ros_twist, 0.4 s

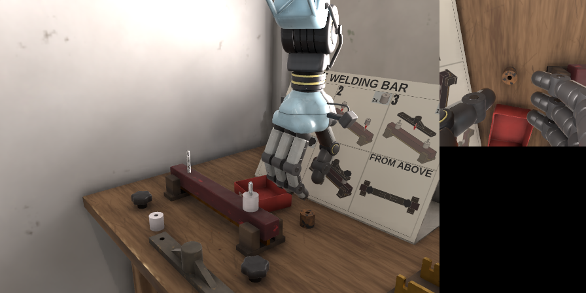R 635 -617 102, 0 -1 -100, -47 88 -1, 47, tips 0 -36 176, 30 33 178, 0 35 178, -30 33 178. Camera -69 -401 426, 94 -7 -33, -9 -100 -3

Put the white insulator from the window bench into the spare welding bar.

twist: {linear: {x: 0.021, y: 0.182, z: 0.124}, angular: {x: 0.01, y: -0.01, z: -0.15}}
gripper: {position: 0.046}
thumb: {thumb_x: 0.000, thumb_y: 0.000, thumb_z: 0.000}
index: {index_x: 0.000, index_y: 0.000, index_z: 0.000}
middle: {middle_x: 0.000, middle_y: -0.003, middle_z: 0.001}
ring: {ring_x: 0.000, ring_y: 0.000, ring_z: 0.000}
